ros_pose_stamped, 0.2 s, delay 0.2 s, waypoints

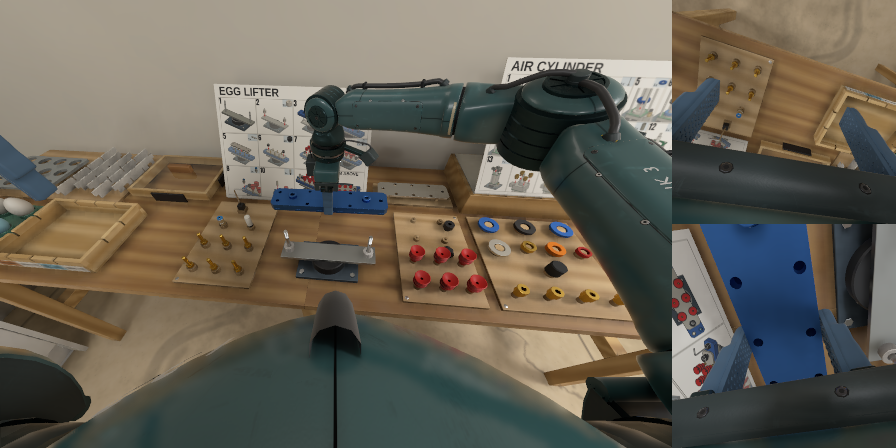R 509 14 88, 0 0 -100, -100 7 0, 60. L 295 376 304, 0 0 -100, 0 100 0, 110. Base. Head 0 49. Camera 108 0 456, 66 0 -75, 0 -100 0
right_pose: {position: {x: 0.5088, y: 0.0142, z: 0.0884}, orientation: {x: -0.682, y: 0.731, z: -0.002, w: 0.001}}
right_gripper: {position: 0.0599}
left_pose: {position: {x: 0.2947, y: 0.3761, z: 0.3039}, orientation: {x: 0.000, y: -1.000, z: 0.000, w: 0.000}}
left_gripper: {position: 0.1100}
base: {forward: 0.0000, left: 0.0000, turn_left: 0.000}
head: {pan: -0.002, tilt: 0.850}

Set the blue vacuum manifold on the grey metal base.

right_pose: {position: {x: 0.4363, y: 0.0151, z: 0.1281}, orientation: {x: -0.682, y: 0.732, z: 0.001, w: -0.002}}
right_gripper: {position: 0.0505}
left_pose: {position: {x: 0.2942, y: 0.3760, z: 0.3038}, orientation: {x: 0.000, y: -1.000, z: 0.000, w: 0.000}}
base: {forward: -0.0003, left: -0.0003, turn_left: 0.000}
head: {pan: 0.008, tilt: 0.848}
